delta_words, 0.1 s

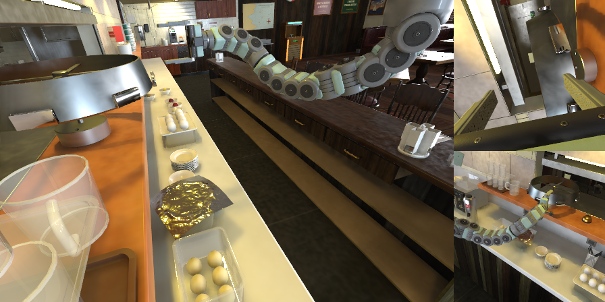R -234 69 899, -87 0 -50, 0 100 0, 110. Base. Camera 1713, -3 51 86, 100 6 0

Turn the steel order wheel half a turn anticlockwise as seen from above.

done
